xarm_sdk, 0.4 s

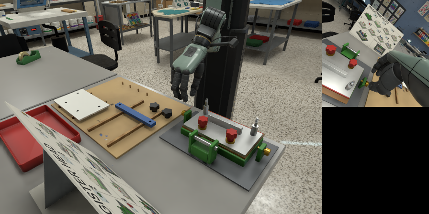R 507 80 1036, 7 -2 -100, 96 -26 8, 31, tips 20 31 149, 30 81 150, 8 81 150, -13 48 80. Base. Camera 1106 341 1399, -72 -45 -54, -51 86 -3
arm.set_servo_cartesian([507.1, 79.9, 1035.8, 175.7, 0.0, 74.6])
arm.set_gripper_position(225)
arm.move_thumb(19.8, 31.4, 148.7)
arm.move_index(30.4, 80.7, 150.2)
arm.move_middle(8.3, 81.4, 149.9)
arm.move_ring(-13.4, 48.4, 79.9)
base.move(0.0, 0.0, 0.0)

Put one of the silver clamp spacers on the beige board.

arm.set_servo_cartesian([483.8, 136.2, 1048.3, 176.0, -0.5, 74.2])
arm.move_thumb(19.7, 31.9, 148.8)
arm.move_index(30.5, 80.9, 150.3)
arm.move_middle(8.3, 81.3, 150.2)
arm.move_ring(-13.4, 48.7, 79.9)
base.move(-0.1, 0.0, 0.0)
